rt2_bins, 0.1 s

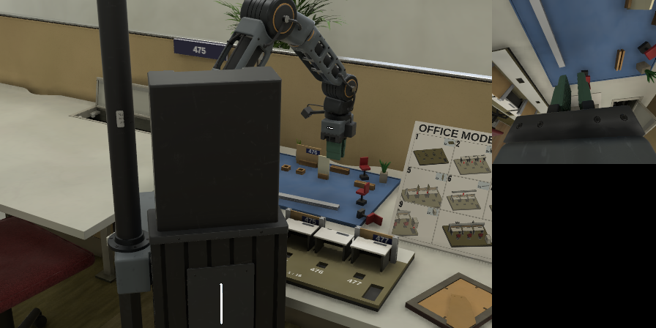R 313 -386 149, -1 0 -100, 76 -65 -1, 15. Base. Camera -1267 136 812, 91 -16 -39, -17 -99 0

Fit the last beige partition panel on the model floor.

0 149 129 128 128 128 128 214 128 128 128
